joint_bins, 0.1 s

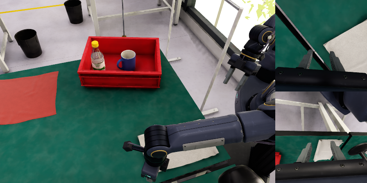R joints -96 34 -41 117 -141 -31 -30, 237 174 150, 12 46 -88, -86 49 15, 50. L joints 71 41 44 62 135 -75 -25, 396 640 61, 0 0 -100, 9 -100 0, 45. Torso joints 478. Camera 323 910 791, 30 -60 -75, -89 -46 1

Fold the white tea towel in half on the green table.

128 128 128 128 128 128 128 115 129 126 128 131 129 129 129 105 128
